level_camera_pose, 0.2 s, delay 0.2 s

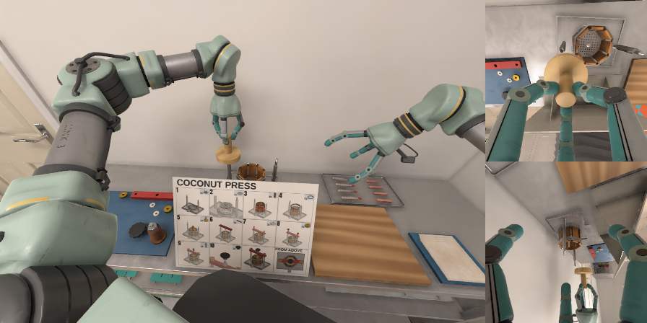R 321 353 428, -50 83 24, -75 -28 -60, 130, tips 0 -73 147, 63 36 147, -63 36 147. L -52 328 511, -1 100 0, 91 1 41, 22, tips 0 19 146, 16 -10 145, -17 -10 146. Base. Head 26 40. Camera 638, 0 65 76, 100 0 0
R580588357450583524425472440130t500500500i500500500m500500500 L487582378499600500591501541022t500500500i500500500m500500500 B500500500 E500500

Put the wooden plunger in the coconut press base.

R580588357450583524425472440129t500500499m501500500 L509595385500600500592500540008t500489495i486508493m514508493
